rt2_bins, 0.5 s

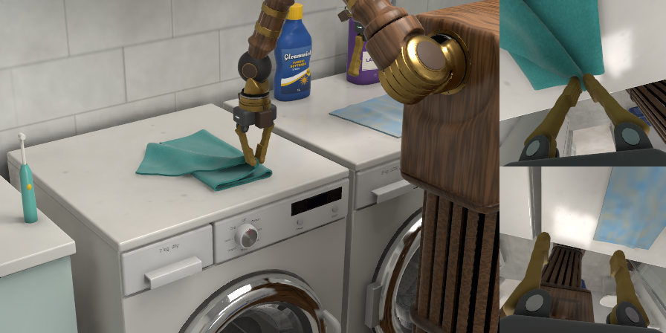R 427 -36 1036, 0 0 -100, 0 -100 0, 100. L 388 344 905, -1 0 -100, -7 -100 0, 4. Camera -970 1356 1628, 74 -54 -40, -59 -81 0

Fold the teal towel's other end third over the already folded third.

0 128 128 128 128 128 128 0 128 125 122 128 128 128 255
